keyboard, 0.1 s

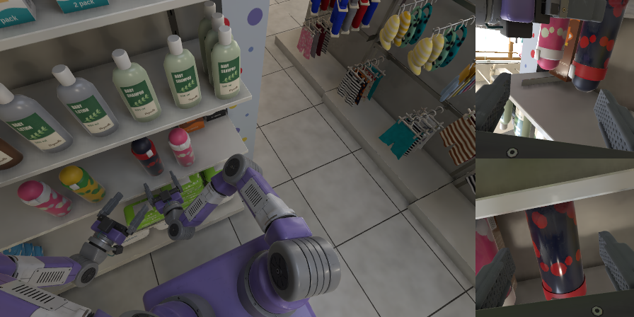R -302 865 402, -50 9 86, -87 0 -50, 94. L -347 766 277, 42 9 90, -91 0 42, 94. Camera 915, 0 86 50, 100 0 0

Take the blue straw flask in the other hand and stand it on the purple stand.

R> d5 r1 s7
